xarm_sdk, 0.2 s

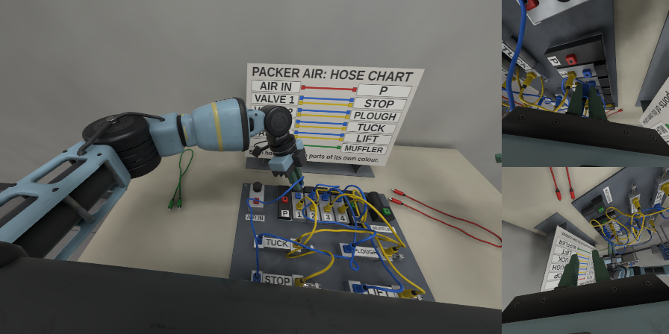R 464 -519 251, 26 70 -67, -94 34 0, 25. L 472 -107 105, -27 -44 -86, 87 -50 -1, 12. Base. Head 5 50. Camera 176 7 521, 64 6 -76, 9 -100 0
right.set_servo_cartesian([463.7, -518.9, 251.5, 180.0, 48.0, -110.2])
right.set_gripper_position(194)
left.set_servo_cartesian([472.0, -106.6, 104.8, -179.2, 31.2, 60.7])
left.set_gripper_position(94)
base.move(0.0, 0.0, 0.0)
head.move(5.4, 49.9)

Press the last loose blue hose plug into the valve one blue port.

right.set_servo_cartesian([463.9, -518.9, 251.4, 180.0, 48.0, -110.2])
left.set_servo_cartesian([469.4, -110.9, 93.8, -179.3, 31.2, 60.6])
left.set_gripper_position(4)
base.move(0.0, -0.1, 0.0)
